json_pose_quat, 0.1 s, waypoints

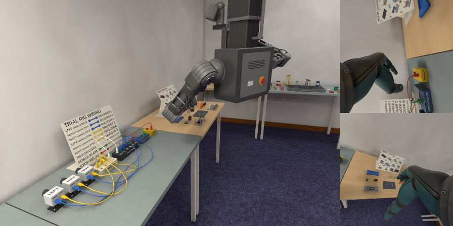R 399 -352 553, 0 0 -100, 100 0 0, 96, tips 15 -12 123, 21 106 124, 4 106 125, -13 107 122. L 567 112 186, 25 79 -56, -97 23 -10, 20, tips 15 -22 124, 15 -72 125, 6 -44 74, -10 -40 66. Base. Camera -694 1004 681, 77 -56 -30, -60 -80 -4
{"right": {"position": [0.399, -0.352, 0.553], "rotation": [0.000, -0.707, -0.707, 0.000], "gripper": 0.096, "thumb": [0.015, -0.012, 0.123], "index": [0.021, 0.106, 0.124], "middle": [0.004, 0.106, 0.125], "ring": [-0.013, 0.107, 0.122]}, "left": {"position": [0.567, 0.112, 0.186], "rotation": [0.393, -0.565, 0.680, 0.255], "gripper": 0.020, "thumb": [0.015, -0.022, 0.124], "index": [0.015, -0.072, 0.125], "middle": [0.006, -0.044, 0.074], "ring": [-0.010, -0.040, 0.066]}, "base": [0.000, 0.000, 0.000]}

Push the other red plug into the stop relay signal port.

{"done": true}
